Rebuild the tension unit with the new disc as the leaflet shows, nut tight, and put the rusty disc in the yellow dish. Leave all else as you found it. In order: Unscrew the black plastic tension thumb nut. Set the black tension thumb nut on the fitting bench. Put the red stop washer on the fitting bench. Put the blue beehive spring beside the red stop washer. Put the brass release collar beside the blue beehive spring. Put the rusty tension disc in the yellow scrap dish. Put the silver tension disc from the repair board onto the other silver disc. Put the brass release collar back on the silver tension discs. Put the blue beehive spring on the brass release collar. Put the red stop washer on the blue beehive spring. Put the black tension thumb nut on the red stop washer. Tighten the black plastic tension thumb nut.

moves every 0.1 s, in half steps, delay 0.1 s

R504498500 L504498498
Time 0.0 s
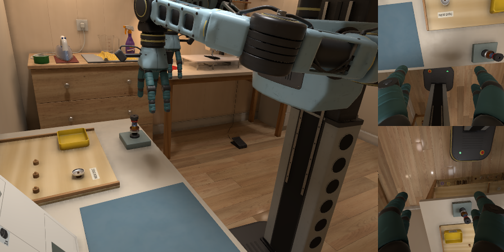C523 R482557505500600500536500407112t519434631i519566631m481566631r481434631e531497564 L476559420500600500465500594112t519566631i519434631m481434631r481566631e532516369

L507498487498500504500
L516496471497500508500
L523496450493498515500
L528494436491498521500
L533494426490498525500
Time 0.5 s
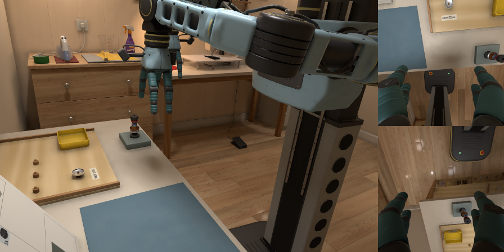C523 R482557505500600500536500407112t519434631i519566631m481566631r481434631e531497564 L478558416495600498464500593112t519566631i519434631m481434631r481566631e534516365

L536492417490498527500
L542492409488498527500
L545490401486496529500
L549488392484496531500
L548488386484496535500
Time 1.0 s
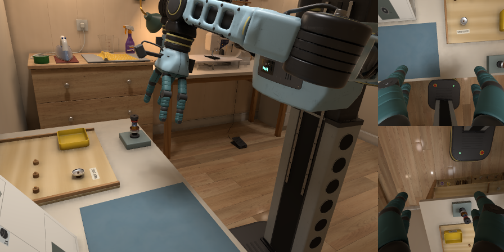C523 R482557505500600500536500407112t519434631i519566631m481566631r481434631e531497564 L484557399476597490463501593112t519566631i519434631m481434631r481566631e545515349

L550488380485496537500
L551488376483496537500
L553488376483496537500
L553490374483496537500
R502500500 L553490376483496537500
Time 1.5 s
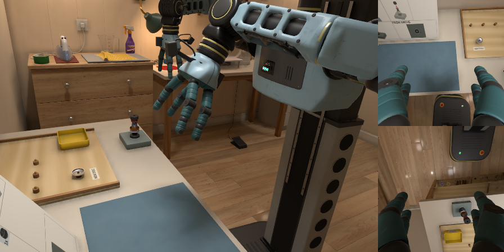C523 R482557504500600500536500407112t519434631i519566631m481566631r481434631e531497564 L493554375453586479460501592112t519566631i519434631m481434631r481566631e567516332

L556488380483496537500
L554488384483494537500
L552490386482494535500
L548492390484496533500
L547494394484496531500
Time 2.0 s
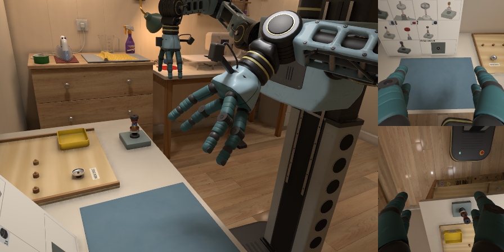C523 R482557504500600500536500407112t519434631i519566631m481566631r481434631e531497564 L502552352435569469457500590112t519566631i519434631m481434631r481566631e598521325

L541494403486496529500
L538494413486496527500
L533494424488498525500
L529492432490498523500e576504533
L522494446491498517500
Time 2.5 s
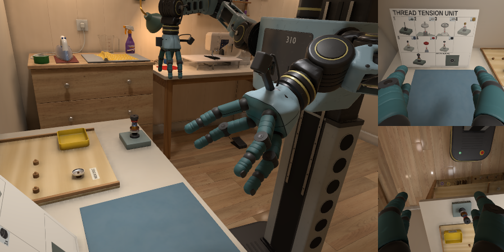C523 R482557504500600500536500407112t519434631i519566631m481566631r481434631e531497564 L509551334424553462456500590112t519566631i519434631m481434631r481566631e622522330

hold
hold
L504498496
hold
hold
hold
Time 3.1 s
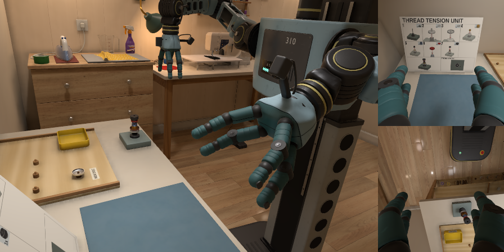C523 R482557504500600500536500407112t519434631i519566631m481566631r481434631e531497563 L511550329421547460455500589112t519566631i519434631m481434631r481566631e629523334

hold
L502498502
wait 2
B501500501
B509502505
B523506512
B538509519
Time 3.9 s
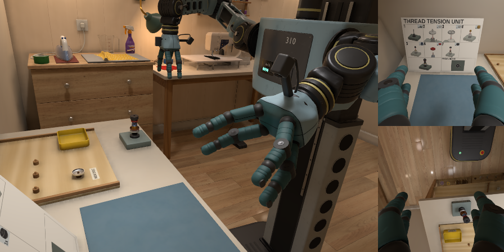C523 R481557503500600500536500407112t519434631i519566631m481566631r481434631e529497563 L511549328422547459454500589112t519566631i519434631m481434631r481566631e629523333

L491506491502500500500 B546511523
L491506493 B549512525
B544511523
B534508517
B518504509
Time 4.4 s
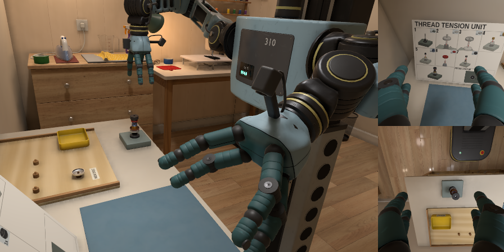C523 R457558479501600500544500410112t519434631i519566631m481566631r481434631e503497544 L501551306425547453447500585112t519566631i519434631m481434631r481566631e620523324

hold
hold
hold
hold
hold
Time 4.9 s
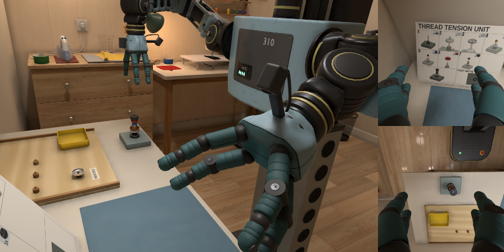C523 R456557477500600500545500411112t519434631i519566631m481566631r481434631e498497540 L502549305425547452446500584112t519566631i519434631m481434631r481566631e619523322

hold
hold
hold
hold
hold
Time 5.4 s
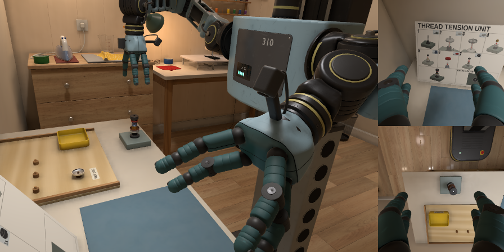C523 R455557477500600500545500411112t519434631i519566631m481566631r481434631e497497540 L501550305425547453446500584112t519566631i519434631m481434631r481566631e618523322

hold
hold
hold
hold
hold
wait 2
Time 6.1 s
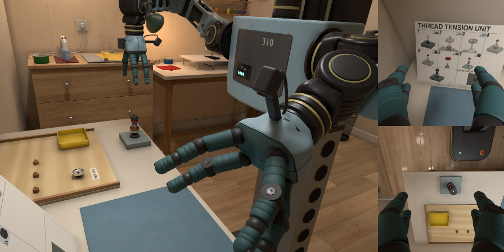C523 R455557477500600500545500411112t519434631i519566631m481566631r481434631e497497540 L501550305426547453446500584112t519566631i519434631m481434631r481566631e618523321

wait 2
R502500500t500501500i500499500m500499500r500501500
R502508498500494500500t500512500i500488500m500488500r500512500
R503516492500486500500
R505528488500478500500t500511499i500489499m500489499r500511499
R507534483500470500500t500511499i500490499m500490499r500510499
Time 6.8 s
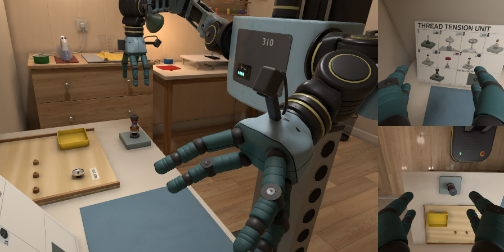C523 R455559476500600500548500412094t519445631i519555632m481555632r481445632e497497540 L501550305426547453446500584112t519566631i519434631m481434631r481566631e618523321

R507540479500466500500t500512500i500489500m500489500r500511500
R506544477500462502500t500513500i500488500m500488500r500512500
R506546475498462502500t500513500i500488500m500488500r500512500
R508548475498460502500t500511500i500488500m500488500r500512500
R508546475498462500500t500505500i500490500m500490500r500510500
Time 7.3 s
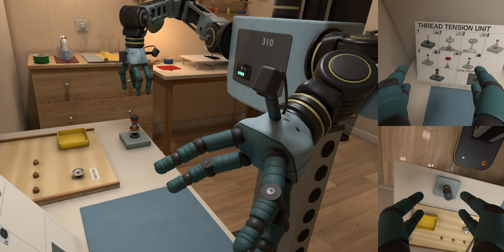C523 R456567472500600501567500426059t519464631i519539631m481539631r481461631e492500538 L501550305426547453446500584112t519566631i519434631m481434631r481566631e618523321

R508544477500464500500t500503500i500495500m500495500r500505500
R507540479500468500500t500503500i500496500m500496500r500504500
R505534484500474500500t500512498i500485497m500485497r500515497
R503522490498482500500t500504499i500493499m500493499r500507499
Rt500497500i500502500m500502500r500498500
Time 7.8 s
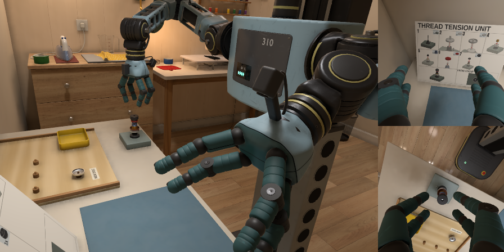C523 R457575467500600501582500442035t519475630i519526630m481526630r481474630e487499535 L501550305426547453446500584112t519566631i519434631m481434631r481566631e618523321

hold
R502500500t500496501
hold
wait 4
R504498502
hold
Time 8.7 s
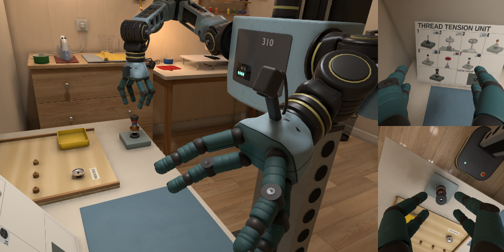C523 R457576467500600500583500445046t519469631i519531631m481531631r481469631e487499534 L501550305426547453446500584112t519566631i519434631m481434631r481566631e618523322

hold
hold
R500504498t500506500i500494500m500494500r500506500
R498510494t500504500i500495500m500495500r500505500
R495518490t500515496i500478494m500478494r500522494
R495524490t500505500i500495500m500495500r500505500
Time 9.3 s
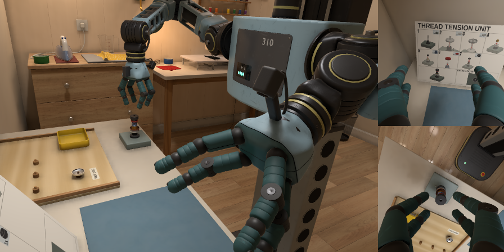C523 R457576467500600500583500445038t519473631i519527631m481527631r481473631e486499534 L501550305426547453446500584112t519566631i519434631m481434631r481566631e618523322

R495528490
R495530492t500511497i500485495m500485495r500515495
R498530494t500500501i500501501m500501501r500499501
R498530496i500504502m500504502r500496502
R500528498t500494502i500509503m500509503r500491503
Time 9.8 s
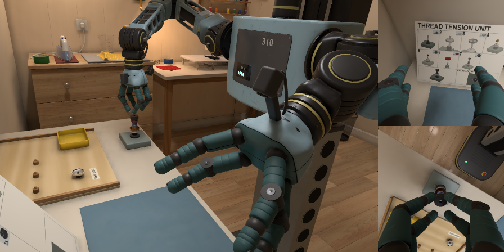C523 R456582465500600500583500445011t519485629i519512628m481512628r481488628e483498530 L501550305426547453446500584112t519566631i519434631m481434631r481566631e618523321

R500524500
R502516500500498502500
hold
hold
R502500502500500500500
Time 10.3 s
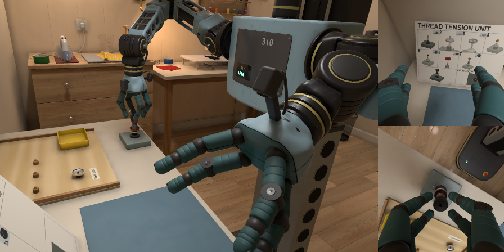C523 R456586464500600500584500445025t519479631i519521631m481521631r481479631e481498529 L501550305426547453446500584112t519566631i519434631m481434631r481566631e618523322

hold
hold
R500502502
R500504502
R500504502
hold
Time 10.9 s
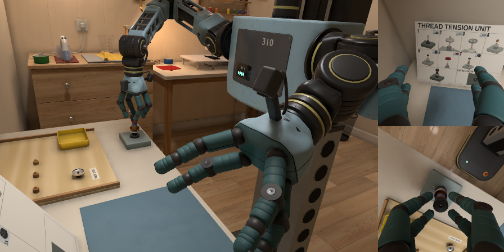C523 R456587464500600500584500445026t519479631i519521631m481521631r481479631e481498528 L501550305426547453446500584112t519566631i519434631m481434631r481566631e618523322

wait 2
R502500502t500505500i500495500m500495500r500505500
hold
Rt500505500i500495500m500495500r500505500
Rt500505500i500495500m500495500r500505500
Rt500505500i500495500m500495500r500505500
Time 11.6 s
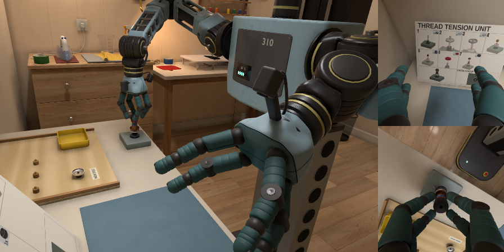C523 R456587465500600500584500445016t519484631i519517631m481517631r481483631e481498528 L501550305426547453446500584112t519566631i519434631m481434631r481566631e618523322

Rt500505500i500495500m500495500r500505500
Rt500505500i500495500m500495500r500505500
Rt500505500i500495500m500501500r500499500
Rt500505500i500495500m500501500r500499500
Rt500504500i500495500
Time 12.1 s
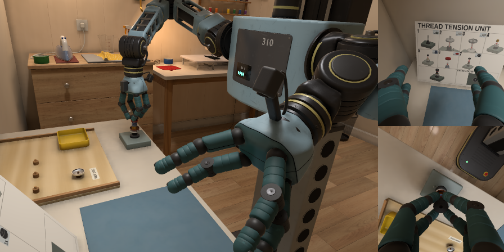C523 R456587464500600500584500445002t519492631i519509631m481512632r481488632e481498528 L501550305426547453446500584112t519566631i519434631m481434631r481566631e618523322

Rt500502498i500497498m500494498r500506498
Rt500505497i500492496m500489496r500511496
Rt500506496i500491495m500488495r500512495
hold
Rt500507497i500490495m500489495r500512495
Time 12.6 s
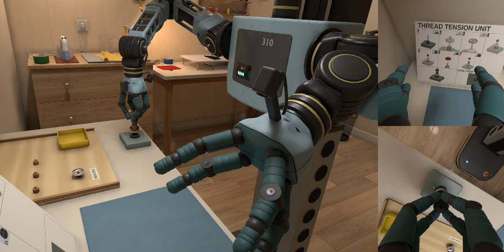C523 R456587464500600500584500445000t519494630i519506630m481509630r481490630e481498528 L501550305426547453446500584112t519566631i519434631m481434631r481566631e618523322

Rt500508496i500488494m500487494r500513494
Rt500510496i500486493m500485493r500515493
Rt500507497i500489494m500489495r500511495
Rt500496499i500501498m500501498r500499498
Rt500484501i500515501m500514501r500486501
Rt499480501i500520501m500518501r500482501
Ri500520502m500518502r500482502
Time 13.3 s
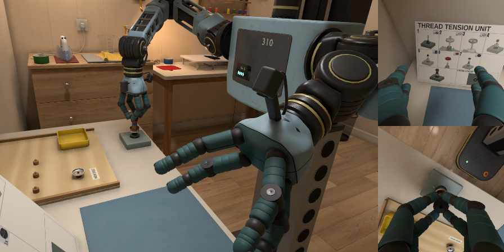C523 R456587464500600500584500445012t519485630i519513630m481514630r481486630e481498528 L501550305426547453446500584112t519566631i519434631m481434631r481566631e618523322

Ri500510501m500510501r500490501
Rt500498500m500503500r500497500
hold
R500500500
R498498496
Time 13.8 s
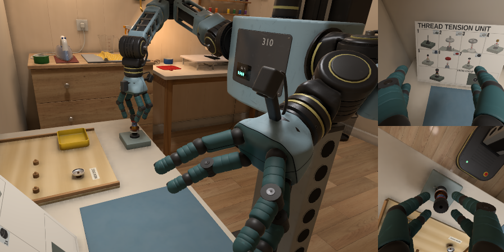C523 R456587465500600500584500445036t518474631i519526631m481526631r481474631e481498528 L501550305426547453446500584112t519566631i519434631m481434631r481566631e618523321

R493498490
R489498485
R489500481
R489500481
R491500485
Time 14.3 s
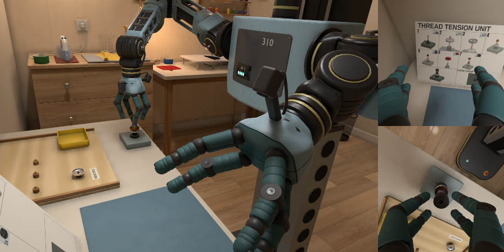C523 R454587462500600500584500445036t518474631i519526631m481526631r481474631e479497526 L501550305426547452446500584112t519566631i519434631m481434631r481566631e618523322

R495498490
hold
hold
hold
Rt500505500i500494499m500496500r500504500
hold
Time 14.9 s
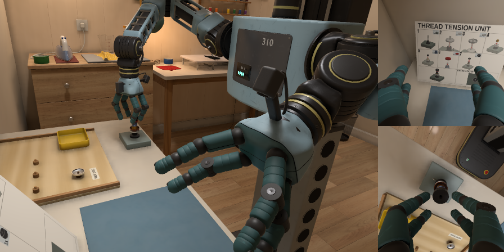C523 R453587460500600500584500445036t518474631i519526631m481526631r481474631e478496523 L501550305425547453446500584112t519566631i519434631m481434631r481566631e618523322

Rt500505500i500494500m500496500r500504500
Rt500505500i500495500m500496500r500504500
Rt500502500i500496500m500496500r500504500
Rt500499500i500501500m500496500r500504500
Rt500505498i500492497m500494498r500506498
